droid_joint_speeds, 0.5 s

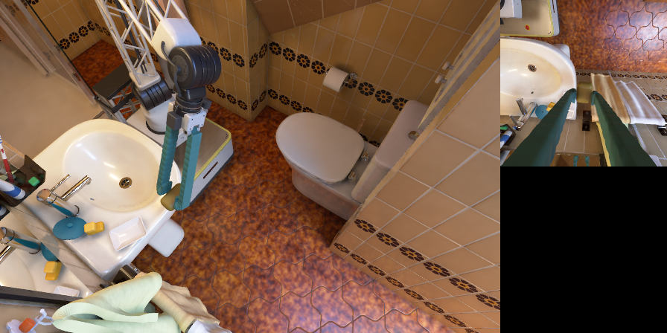R joints 17 5 104 -31 67 90, 635 -375 143, -3 -49 -87, 100 -8 1, 52. Torso joints 105. Camera 1056 -505 952, -31 37 -88, 81 58 -3

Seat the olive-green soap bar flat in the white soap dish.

[0.29, 0.09, -0.04, 0.00, 0.06, 0.20, 0.79, 0.000]
